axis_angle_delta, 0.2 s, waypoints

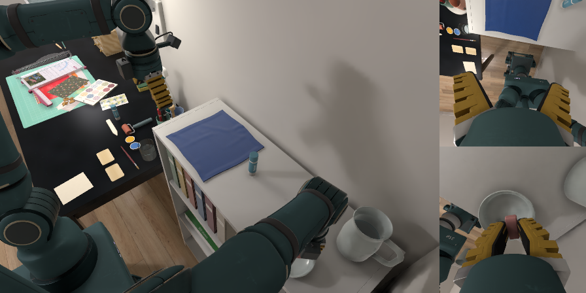R 536 -260 72, 0 0 -100, 72 -69 0, 16. L 433 170 292, 0 0 -100, 0 -100 0, 87. Camera 250 -358 689, 39 55 -74, 80 -60 -2

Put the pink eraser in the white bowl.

right position: 0.0 0.1 -1.2; rotation: -0.57 -0.82 0.00 2.2; gripper: 1.2
left gripper: 8.7
